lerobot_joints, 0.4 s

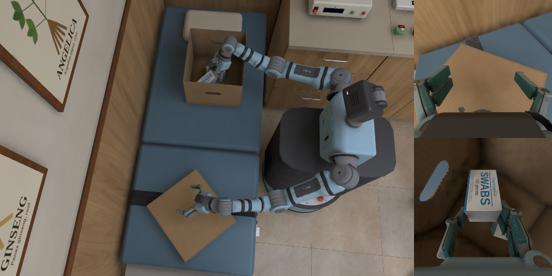R joints 71 17 41 20 -99 137, 602 -313 723, 27 18 -95, 54 -84 0, 59. L joints 51 20 58 33 -63 -33, 677 330 706, 77 -15 -62, -29 -95 -13, 120. Torso joints 70. Camera 523 546 2211, 5 -33 -94, -99 -10 -2
{"right_j1.pos": 71.2, "right_j2.pos": 16.8, "right_j3.pos": 41.1, "right_j4.pos": 19.7, "right_j5.pos": -99.3, "right_j6.pos": 137.2, "right_grip.pos": 49, "left_j1.pos": 51.5, "left_j2.pos": 20.3, "left_j3.pos": 58.4, "left_j4.pos": 33.0, "left_j5.pos": -63.1, "left_j6.pos": -33.2, "left_grip.pos": 100, "t1.pos": 69.7}

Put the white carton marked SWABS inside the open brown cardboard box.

{"right_j1.pos": 68.5, "right_j2.pos": 14.8, "right_j3.pos": 37.2, "right_j4.pos": 16.6, "right_j5.pos": -95.2, "right_j6.pos": 136.4, "right_grip.pos": 47, "left_j1.pos": 51.8, "left_j2.pos": 20.0, "left_j3.pos": 52.3, "left_j4.pos": 22.6, "left_j5.pos": -56.2, "left_j6.pos": -18.4, "left_grip.pos": 100, "t1.pos": 69.8}
